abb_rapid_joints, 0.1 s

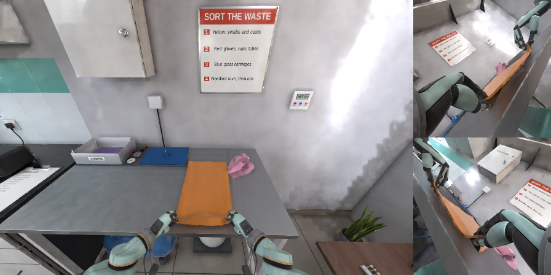R joints 6 33 -38 115 -6 -25 47, 428 -80 29, 56 35 -75, 64 40 66, 0, tips 11 32 106, 18 42 106, 5 43 107. L joints 6 46 -40 117 -24 -22 73, 424 137 27, 57 -34 -75, -64 39 -66, 0, tips 11 -31 105, 16 -40 105, 2 -43 107. Torso joints 330. Base. Head 1 27. Camera 107 3 596, 87 2 -50, 2 -100 0
T_ROB_R: MoveAbsJ [5.6,33.1,-37.8,115.3,-6.1,-25.3,47.1], vmax, fine, tool0;
T_ROB_R: g_MoveTo 0.0;
T_ROB_R: Set_thumb [11.3,31.5,105.9];
T_ROB_R: Set_index [18.0,42.2,105.5];
T_ROB_R: Set_middle [4.8,43.4,106.6];
T_ROB_L: MoveAbsJ [6.1,46.3,-40.2,116.6,-23.6,-21.8,72.9], vmax, fine, tool0;
T_ROB_L: g_MoveTo 0.0;
T_ROB_L: Set_thumb [11.3,-30.5,105.2];
T_ROB_L: Set_index [16.2,-39.8,104.6];
T_ROB_L: Set_middle [2.5,-42.8,106.8];
Set_torso [330.0];
Set_base [0.0,0.0,0.0];
Set_head [1.4,27.1];

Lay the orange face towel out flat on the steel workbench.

T_ROB_R: MoveAbsJ [4.5,32.9,-37.9,115.3,-7.0,-24.7,46.8], vmax, fine, tool0;
T_ROB_R: Set_thumb [14.5,55.5,96.9];
T_ROB_R: Set_index [16.5,27.9,99.1];
T_ROB_R: Set_middle [4.3,34.1,101.8];
T_ROB_L: MoveAbsJ [4.9,45.9,-40.0,116.6,-24.9,-21.1,72.9], vmax, fine, tool0;
T_ROB_L: Set_thumb [14.3,-52.6,96.5];
T_ROB_L: Set_index [16.4,-27.8,99.4];
T_ROB_L: Set_middle [3.9,-33.6,101.9];
Set_base [0.0,0.1,0.0];
Set_head [1.5,27.2];
